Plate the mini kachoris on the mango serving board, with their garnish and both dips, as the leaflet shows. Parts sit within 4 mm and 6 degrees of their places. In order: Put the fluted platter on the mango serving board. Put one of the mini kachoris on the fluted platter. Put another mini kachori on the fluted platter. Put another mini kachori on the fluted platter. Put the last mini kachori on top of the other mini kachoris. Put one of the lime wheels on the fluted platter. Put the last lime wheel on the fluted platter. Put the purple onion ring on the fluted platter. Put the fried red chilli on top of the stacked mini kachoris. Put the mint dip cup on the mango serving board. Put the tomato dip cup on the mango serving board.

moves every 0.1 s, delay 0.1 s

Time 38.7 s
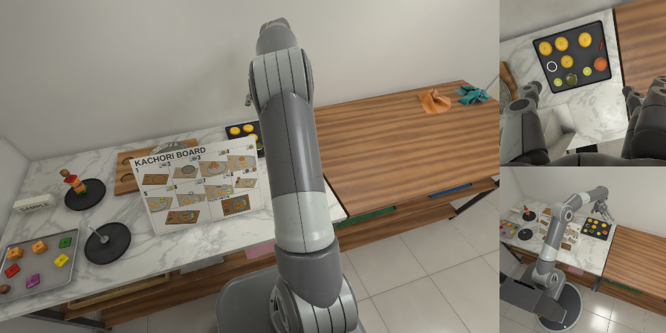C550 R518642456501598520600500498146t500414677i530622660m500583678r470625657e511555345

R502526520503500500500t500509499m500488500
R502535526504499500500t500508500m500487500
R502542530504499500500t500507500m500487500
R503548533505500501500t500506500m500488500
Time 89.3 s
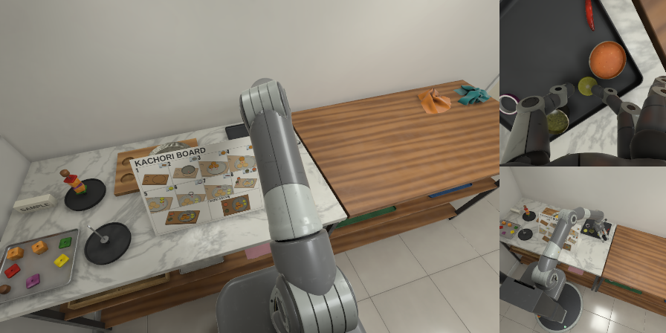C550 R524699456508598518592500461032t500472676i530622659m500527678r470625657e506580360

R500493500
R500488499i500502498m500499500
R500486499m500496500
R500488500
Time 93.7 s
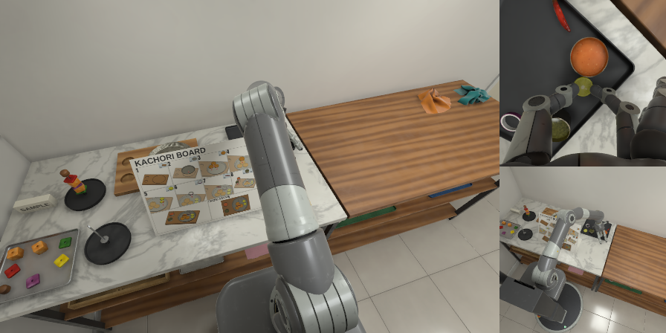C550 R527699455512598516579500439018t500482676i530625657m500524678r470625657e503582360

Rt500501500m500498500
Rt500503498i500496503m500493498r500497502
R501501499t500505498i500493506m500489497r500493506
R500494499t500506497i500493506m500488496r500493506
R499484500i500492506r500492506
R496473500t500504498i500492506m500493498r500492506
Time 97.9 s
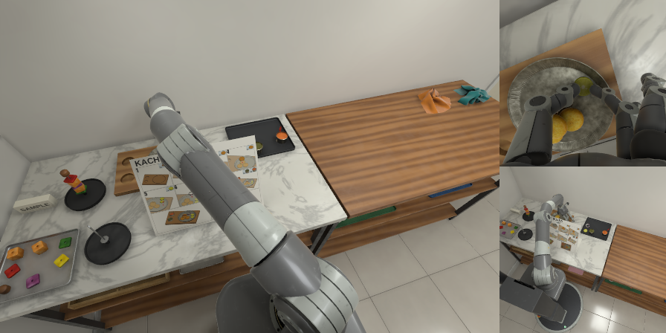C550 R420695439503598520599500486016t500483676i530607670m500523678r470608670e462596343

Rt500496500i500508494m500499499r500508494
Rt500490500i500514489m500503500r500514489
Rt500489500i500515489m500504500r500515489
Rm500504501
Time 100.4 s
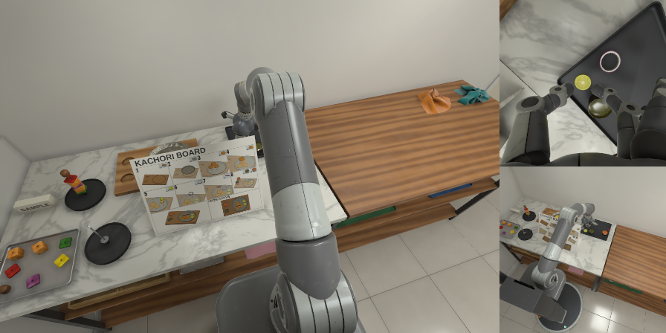C550 R489691443490599504540500592031t500472675i530625657m500526678r470622659e512571357

hold
R500501500500500500500
hold
hold
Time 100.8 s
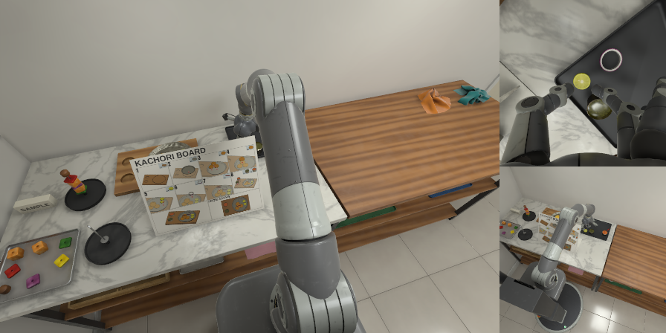C550 R490692443491600504539500592031t500472675i530625657m500526678r470622659e512572358

hold
R500505500
R499511500
R499514500
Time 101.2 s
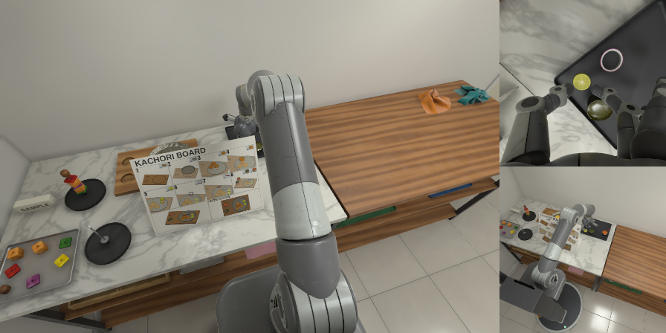C550 R490694443491600504539500592031t500472675i530625657m500526678r470622659e512573358

R499512500
R500509499
R500507500
R500504500
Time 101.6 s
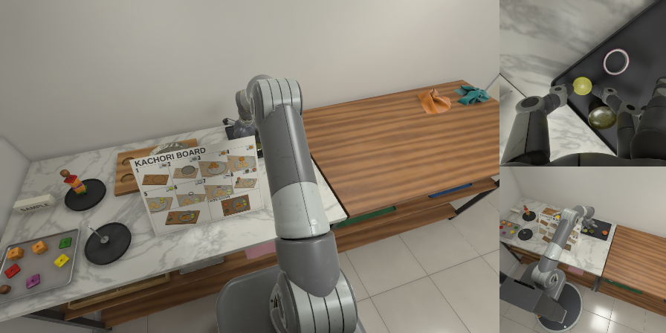C550 R490699443491600504539500592031t500472675i530625657m500526678r470622659e511576359

R500502500
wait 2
Rt500503501m500495500r500502498
Rt500504501
Rt500501501m500494500
Rt500502499i500499501m500496498
Rt500504498i500496504m500493497r500500499
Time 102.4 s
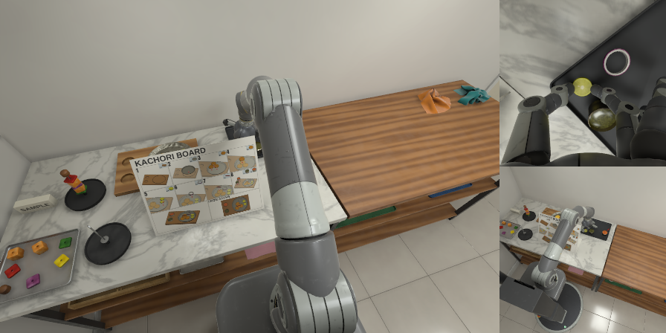C550 R490700443491599504539500592028t500473677i530625657m500524679r470621660e511576360

Ri500493506r500498502
Rt500506498m500492498r500497502
Rt500505499i500495504m500493499r500497502
Rt500505499i500497503m500493498r500496503
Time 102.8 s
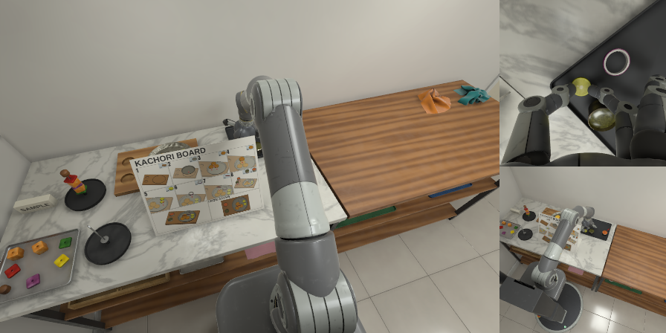C550 R490700443491599504539500592019t500477675i530616665m500519677r470616665e511576360

Rt500504499i500497502m500493497r500498502
Ri500496503m500493497r500499501
Ri500494504r500499501
Rr500498501
Ri500497502r500498501
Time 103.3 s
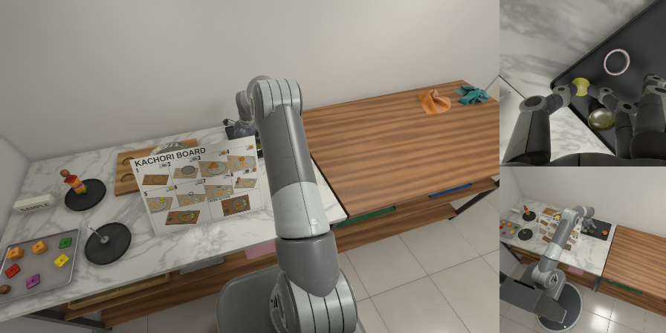C550 R490700443491599504539500592017t500478674i530610669m500518677r470611669e512576360

Ri500497502r500498501
Rr500495503
hold
R500500500r500495503
R500493500
R499485500
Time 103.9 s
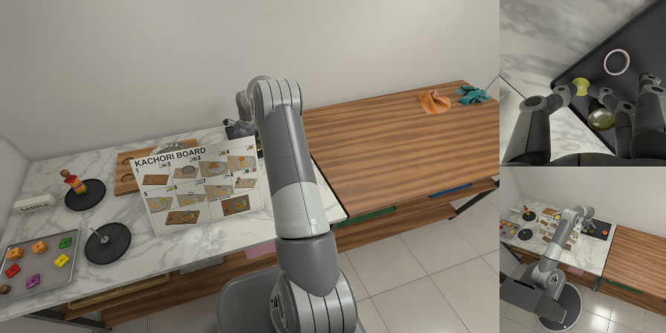C550 R490700443491600504539500592017t500478675i530605672m500518677r470604673e512576360

R491479498
R480478496500499500500
R465482493500498500500
R453487491500498500500
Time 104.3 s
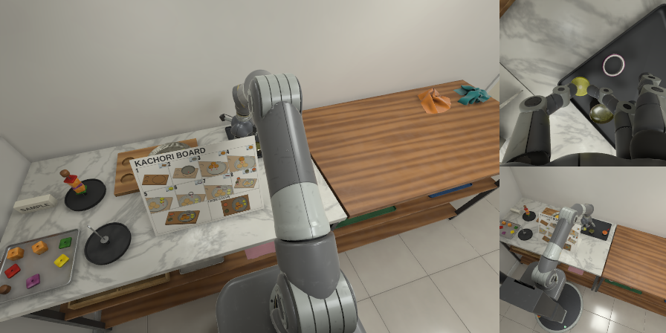C550 R485692442490599504538500592017t500478675i530605672m500518676r470602673e510572357

R445491490500497500500
R441494489500496500500
R440496489500496500500
R441496489500496500500
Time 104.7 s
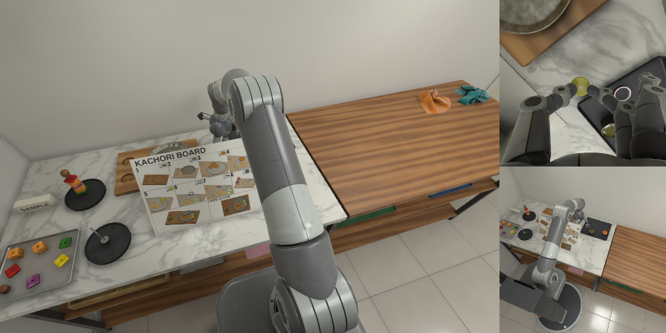C550 R462687438490599504534500594017t500478675i530605672m500518676r470602673e498571354

R443498489500496500500
R447499490500496500500
R455501491
R464502493500498500500
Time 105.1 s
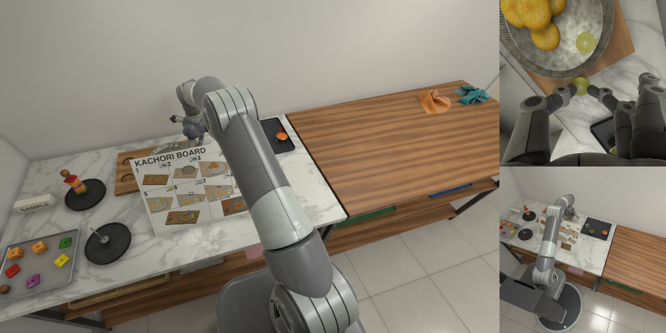C550 R437686433491600503528500596017t500478675i530605672m500518676r470602673e486577351

R477505495
R488508498
R496507500
R499504500500500501500
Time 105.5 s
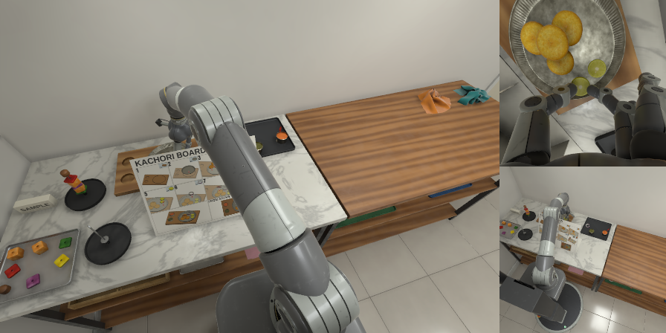C550 R426688431491600503527500596017t500478675i530605672m500518676r470602673e480583351

hold
hold
hold
R500507500
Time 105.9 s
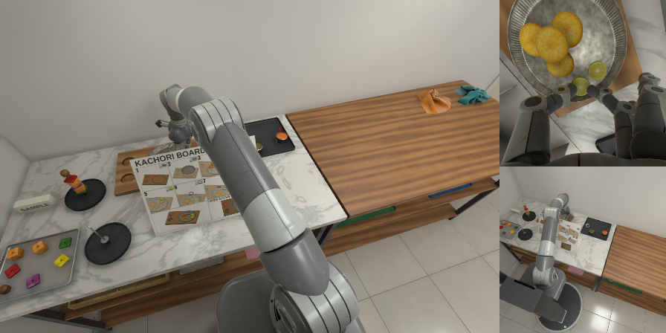C550 R425689431490600503527500596017t500478675i530605672m500518676r470602673e480584351

R499513500
R499513500
R499508500
R500505500
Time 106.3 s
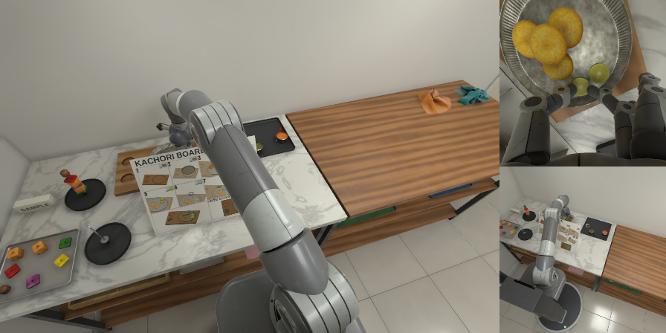C550 R425694431490600502527500596017t500478675i530605672m500518676r470602673e479586352

hold
R501501500
hold
hold
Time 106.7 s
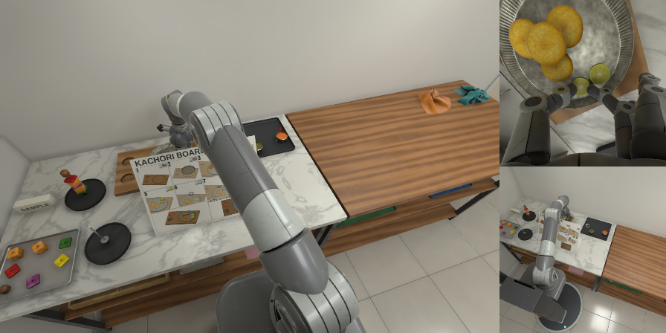C550 R425695431490600503527500596017t500478675i530605672m500518676r470602673e479587352

hold
Rt500503499i500502498m500494498r500501499
Rt500499500i500509494m500501500r500510493
Rt500495501i500515489m500507501r500518487
Rt500494501i500516488m500509502r500519486
Rt500494501r500514490
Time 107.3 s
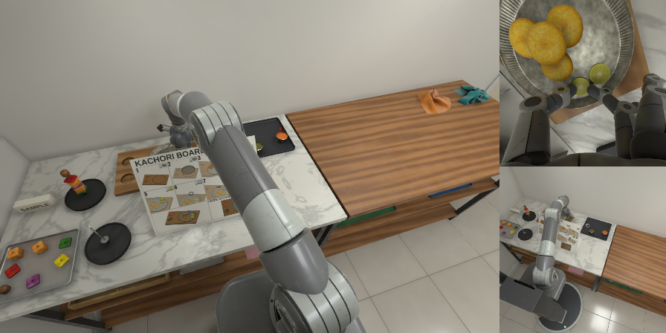C550 R425695431490600503527500596019t500477675i530614666m500519677r470611667e479587352

Rt500495501i500508493
R500495500t500496501i500504496
R500486500t500496501
R507480503500501500500t500499500i500502498
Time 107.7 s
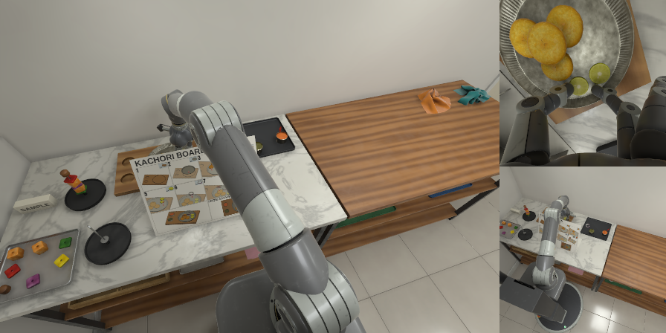C550 R425694431490600502527500596032t500471676i530623659m500526678r470624658e479586352

R519479509500503501500t500501500i500503497r500501499
R533483516501507502500
R545490520501510503500i500505496
R551495524501513503500r500502498
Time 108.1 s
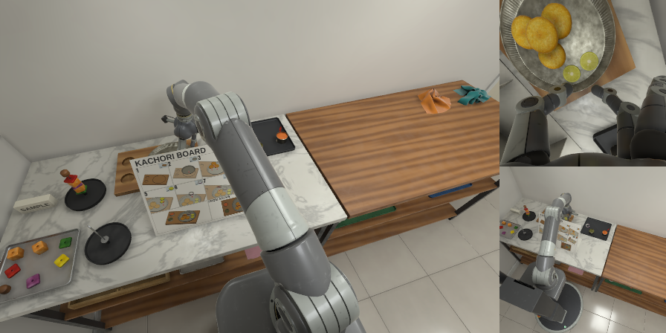C550 R433686435489599504532500595032t500470676i530621660m500526678r470623658e484580352

R555499526501515504500i500503497e532492510
R556502525501517505500e533494510
R556502526502518504500e530495507
R555501525503518504500
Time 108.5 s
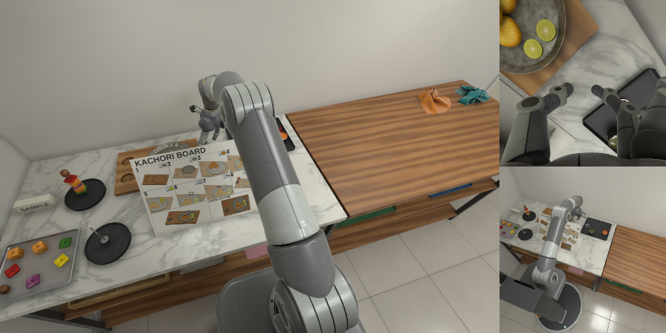C550 R456685446484598509553501585032t500471676i530625657m500526678r470623659e498575355

R555502525503519504500
R557502526504520504500
R556502526504520504500
R555502525504519504500
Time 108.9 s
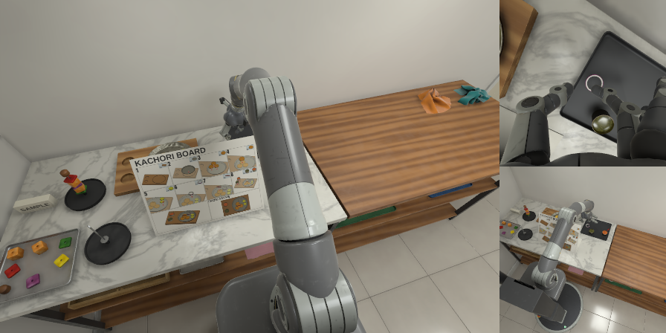C550 R481686458482597518575501566032t500471676i530625657m500526678r470623659e509574358

R555502525505519503500
R555502526505518502500
R555502526505517502500
R554503525505516502500
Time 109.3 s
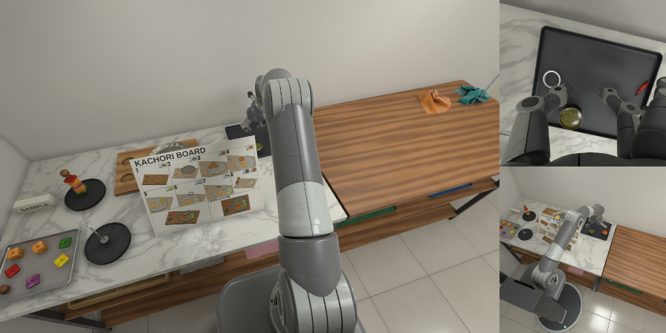C550 R506687469484594529591502542032t500471676i530625657m500526678r470623659e519577361

R551503523504515501500
R545503521504513501500
R537505518504510501500
R528507513503506500500
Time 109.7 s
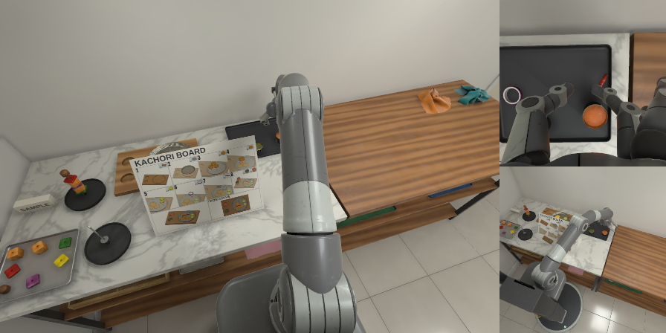C550 R528688480489592537598503520032t500471676i530625657m500526678r470623659e527584364

R517509508502503499500
R507509503501502500500
R502506501
hold
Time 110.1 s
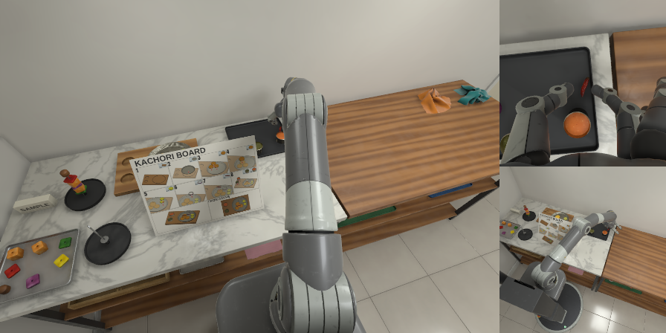C550 R537692484492591540599503514032t500471676i530625657m500526678r470623659e530590366

R499500500
hold
hold
hold
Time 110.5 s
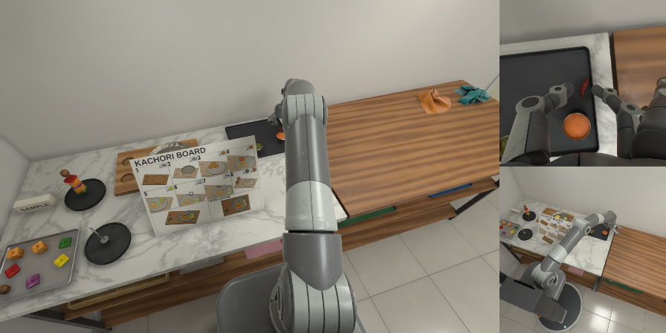C550 R537692484492591540599503513032t500471676i530625657m500526678r470623659e530590367

R495503500
R490507499
R488510499
R490510500
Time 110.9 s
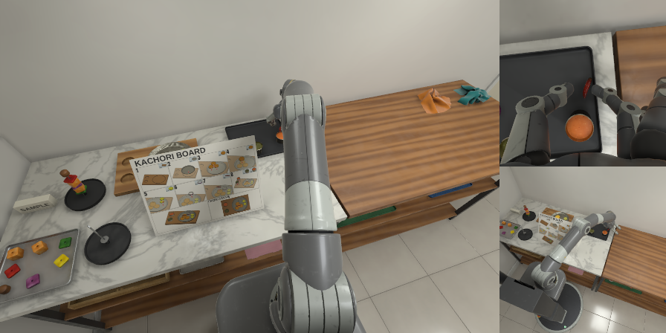C550 R535694484492591540599503514032t500471676i530625657m500526678r470623659e529590367

R494510500
R497510500
R499508500
R500506499
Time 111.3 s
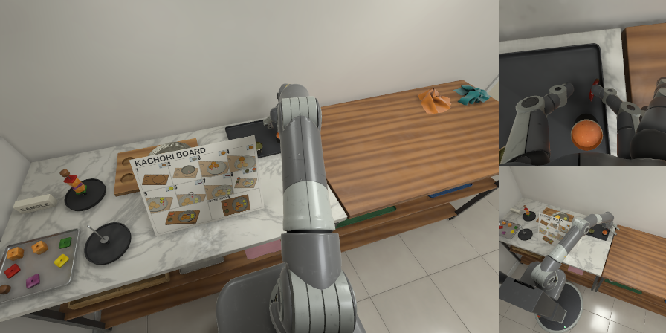C550 R532698484492591540599503514032t500471676i530625657m500526678r470623659e528593367

hold
R499506499499500500500m500502501
R497506498
R495505497
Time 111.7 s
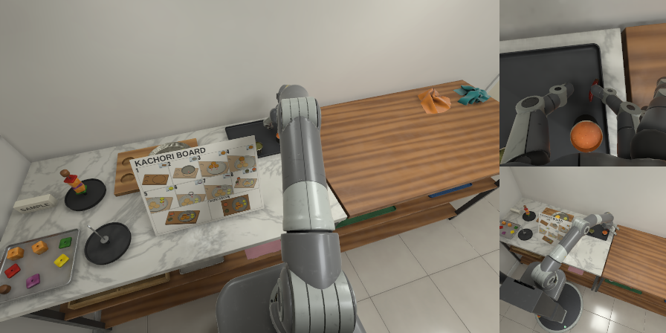C550 R532698484492591541599502514031t500471676i530625657m500525677r470623659e527593368

R492506495m500502501
R490506494
R488506493m500500501
R487506492
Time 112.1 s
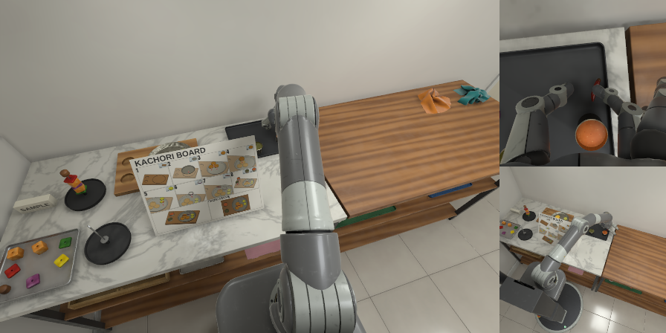C550 R529698483493591541599502514034t500471676i530625657m500528678r470623659e525591367

R488504493
R489500494
R490500494m500499500
R491500495
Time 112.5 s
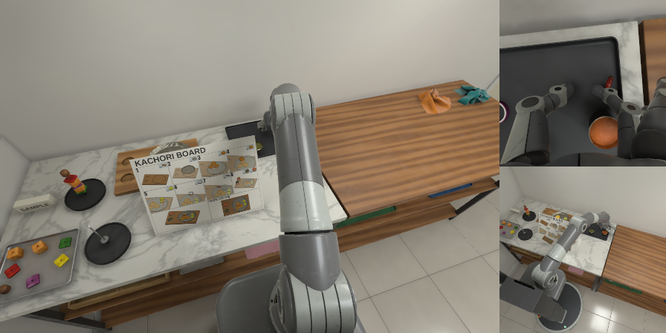C550 R524700480492591540599502513033t500471676i530625657m500528679r470623659e522588366

R493500497
R496500498
R498500499
Rm500499499
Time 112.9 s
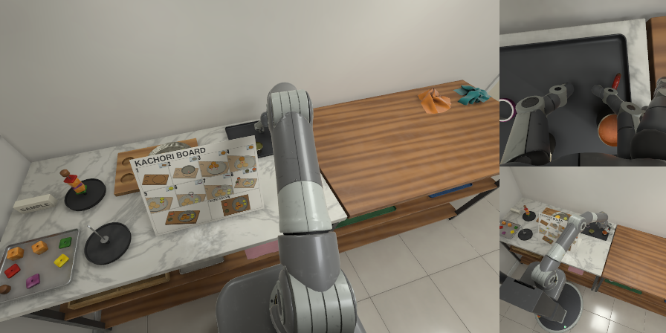C550 R521700478492591540599503514033t500471676i530625657m500527678r470623659e521587365

R500496500
R501490500500499500500
R503484500499496499500
R504482500497493499500
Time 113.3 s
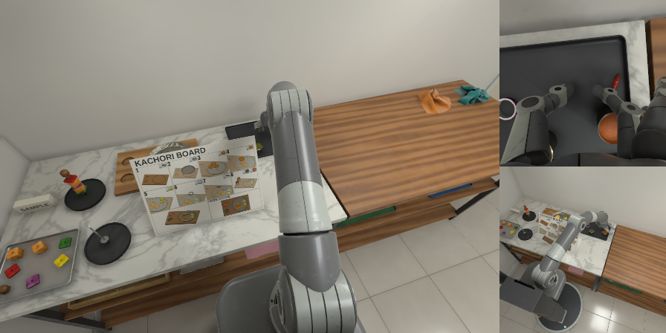C550 R521698478492591540599503514032t500471676i530625657m500526678r470623659e521585365

R506478502496489498500
R508476501496487498500
R507477501496487498500
R507481500496490498500
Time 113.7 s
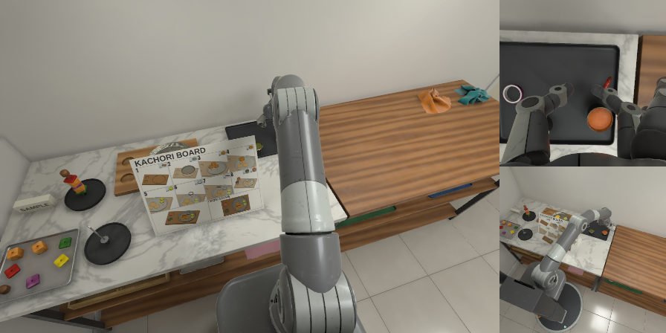C550 R523688478489593534596501529032t500471676i530625657m500526678r470623659e524584364

R504487500497493499500
R503490501499496499500
R502494500499498500500
R501497500500499500500
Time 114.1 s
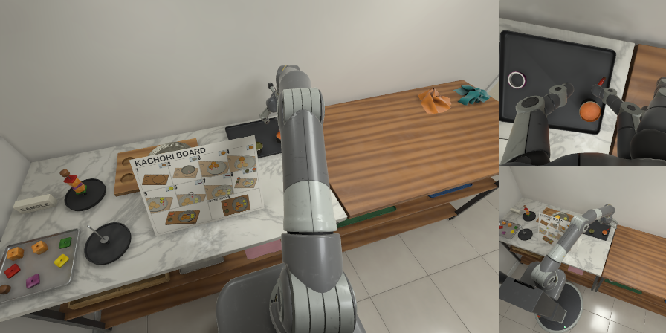C550 R526682478487595529592500540032t500471676i530625657m500526678r470623659e527585365

hold
hold
hold
R503503502500504500500
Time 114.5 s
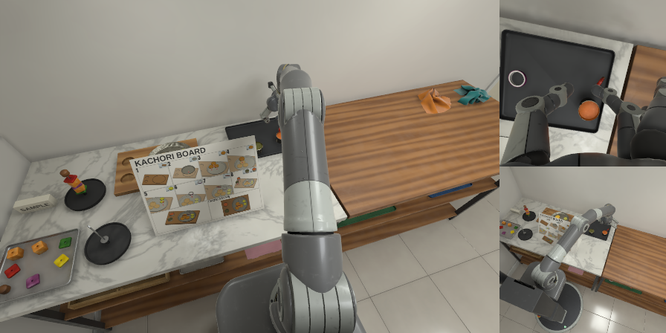C550 R526681478487595529591500541032t500471676i530625657m500526678r470623659e527585365

R507507503500508500500
R509510504500513500500
R510511505500517500500
R510512505500520500500
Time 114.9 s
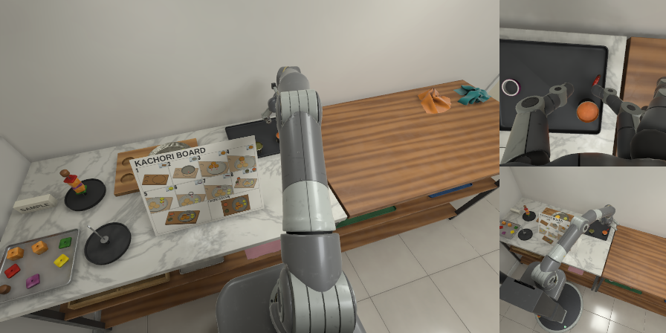C550 R529684480492595530597500526032t500471676i530625657m500526678r470623659e526587366

R510513506500521500500
R511513506500519499500
R509511505500516499500
R507507503501512500500
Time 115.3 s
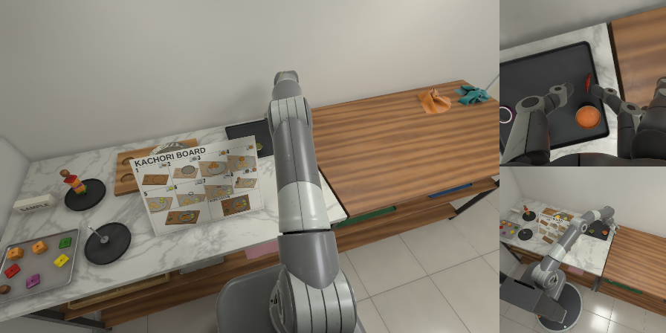C550 R534690482501595531600500496032t500471676i530625657m500526678r470623659e522593367

R505505502501507500500
R503503502500504499500
R501502501
R500501500500501500500
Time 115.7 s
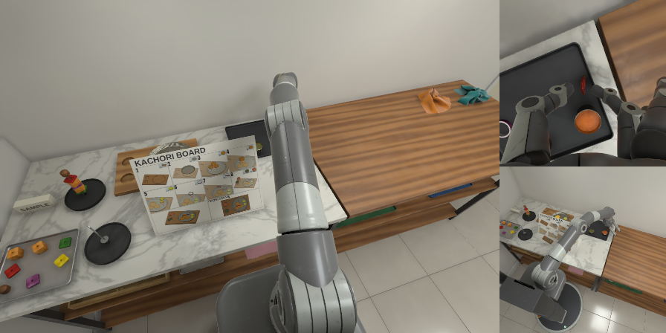C550 R536692484505595531599500486032t500471676i530625657m500526678r470623659e521597368

hold
hold
R496505499500498500500
R491510498500497500500
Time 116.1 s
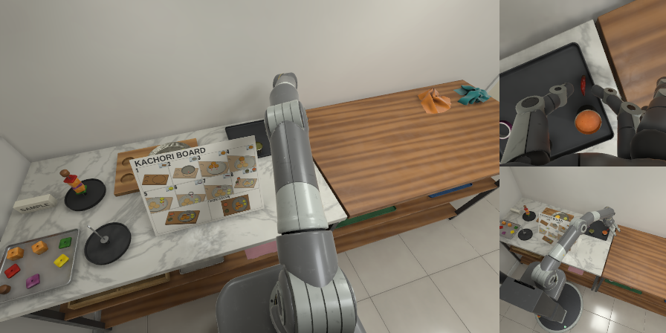C550 R536692483505595531599500485032t500471676i530625657m500526678r470623659e521597368

R491513498500497500500
R494513498500497500500
R498511498
R500507500
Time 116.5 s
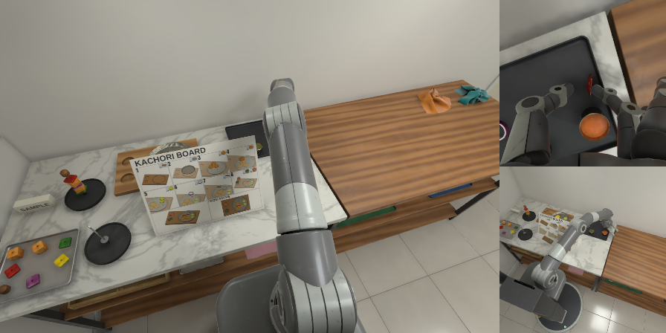C550 R533698482503595531599500490032t500471676i530625657m500526678r470623659e520598369

R500504500
R500502500
hold
hold
R499500499
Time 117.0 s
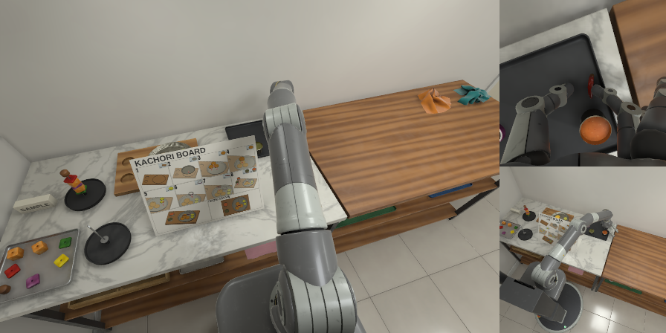C550 R532700483503595531599500490032t500471676i530625657m500526678r470623659e520600369

R498500499
R496500500500499500500
R495500500
R494500499500498500500
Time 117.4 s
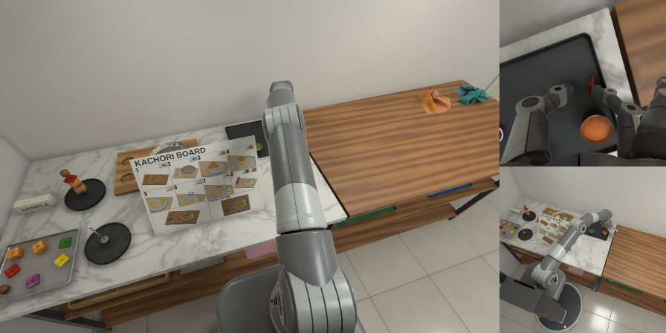C550 R532700482503595531600500490032t500471676i530625657m500526678r470623659e520599369

R493500499
R491500499500498500500
R489500499500497500500
R487500498500497500500
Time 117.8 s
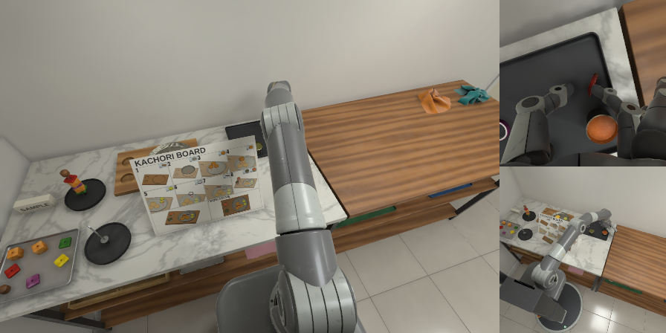C550 R528700482502595531600500493031t500471676i530625657m500526678r470623659e518599369

R487500498500497500500
R488500498500497500500
R489500498500497500500
R490500499500498500500
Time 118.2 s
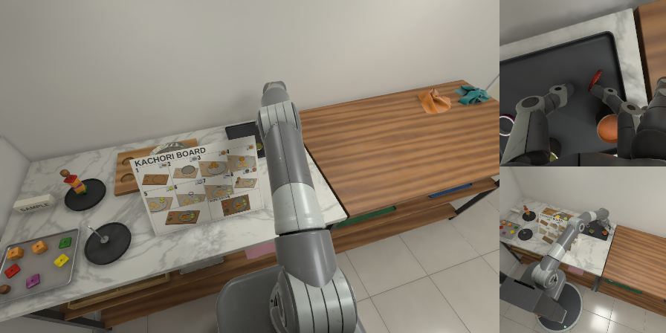C550 R523700481501595531600500498031t500471676i530625657m500526678r470623659e516597368

R492500499500498500500
R494500499500498500500
R495500499
hold
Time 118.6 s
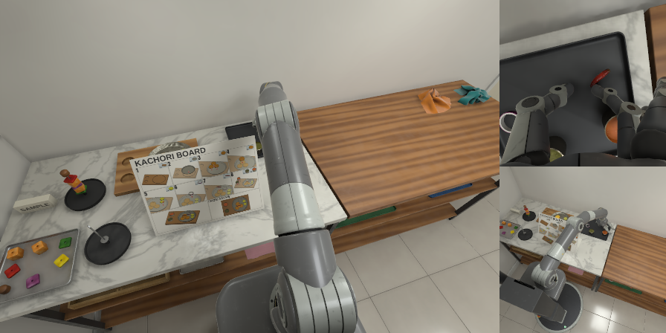C550 R519700481500595531600500501031t500471676i530625657m500526678r470623659e515596368

hold
R502495500
R503489500500499500500
R505482501500497500500
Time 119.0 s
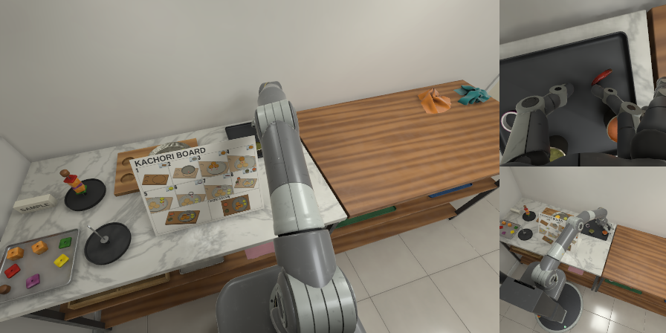C550 R519699481500595531600500501031t500471676i530625657m500526678r470623659e514596367

R506479501499496500500
R506478500498495500500
R505478500499495500500
R504482500499496500500
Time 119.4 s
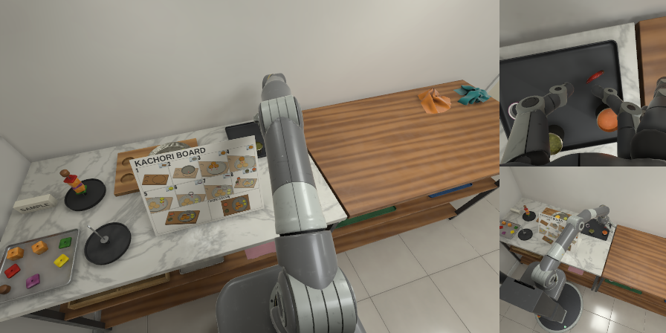C550 R521690481498595530600500507031t500471676i530625657m500526678r470623659e517592367

R503489500
R502494501500499500500
R501496501500499500500
hold
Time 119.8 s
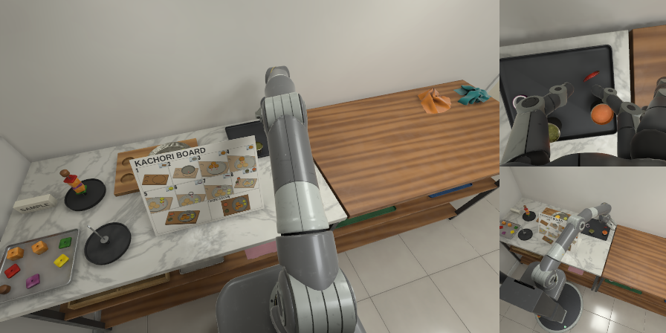C550 R522685481497595530599500511031t500471676i530625657m500526678r470623659e519590366

hold
hold
hold
R500504504501501500500
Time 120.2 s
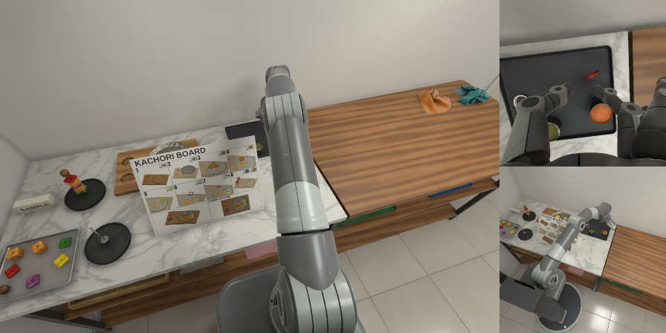C550 R522684481497595529599500512031t500471676i530625657m500526678r470623659e519590366

R499509508502502501500
R498513511503502501500
R498514513504503501500
R497514515505503501500
